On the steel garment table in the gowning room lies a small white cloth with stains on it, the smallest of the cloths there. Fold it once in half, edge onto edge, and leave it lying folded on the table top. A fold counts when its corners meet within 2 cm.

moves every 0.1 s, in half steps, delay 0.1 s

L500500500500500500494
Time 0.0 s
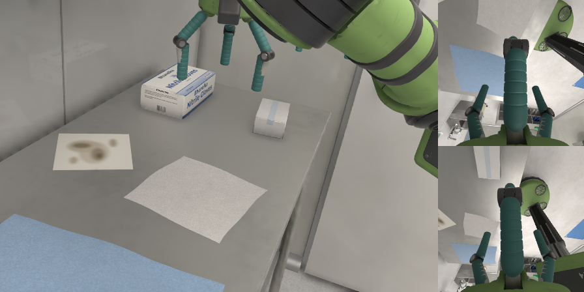C528 R566561482500600500591500541102e635515480 L511553398500600500591500541102e519507329

L500514500500504500500
L499534502500508500483
L491564506498516499500
L480588513498522499487
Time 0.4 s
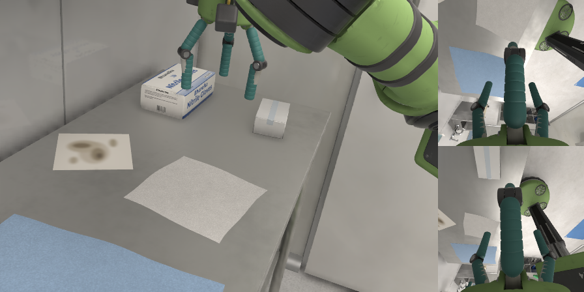C528 R566561482500600500591500541102e635515480 L510556398500600500593500538084e518508329

L464602522497528498500
L452604531498530499488
L440598538498530499500
L430590543498530499488
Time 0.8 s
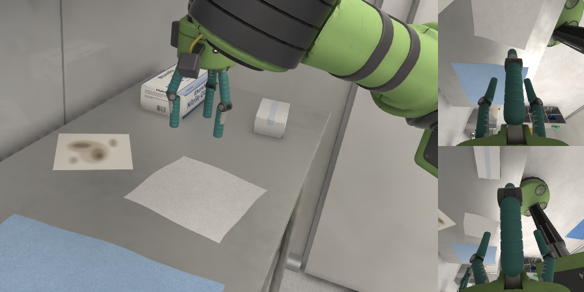C528 R566561482500600500591500541102e635515480 L504573402501600498598499522063e513514333

L422582548497528501500
L417576552497528501489
L414568554497528501500
L410562556500528500489
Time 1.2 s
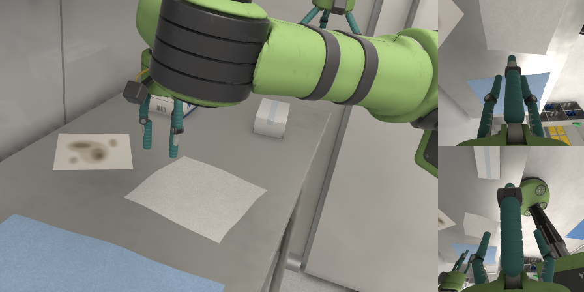C528 R566561482500600500591500541102e635515480 L491588411502600496600498504041e504526343

L409556558500526500500
L406552559498528499497
L405548563497528501500
L404546562497530501500
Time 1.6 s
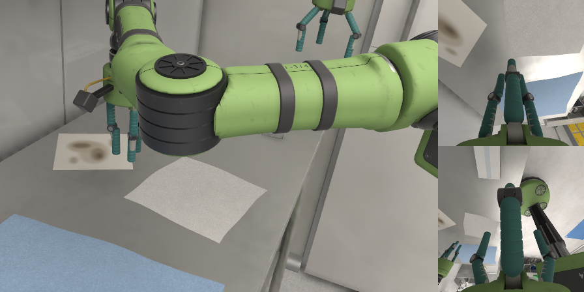C528 R566561482500600500591500541102e635515481 L474598421503600495599497487028e499546357

L418540555497528501500
L437528540497522501500
L461516525499514502500
hold
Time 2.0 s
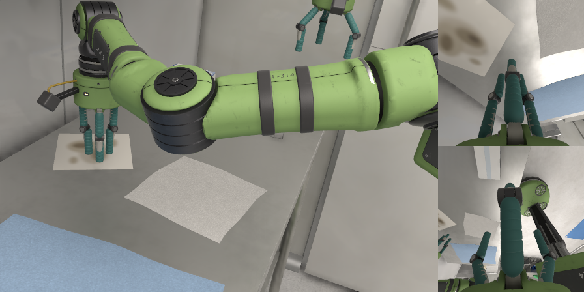C528 R566561482500600500591500541102e635515480 L461605430503600493596495472028e499556376

hold
hold
L499498502
hold
L499516497
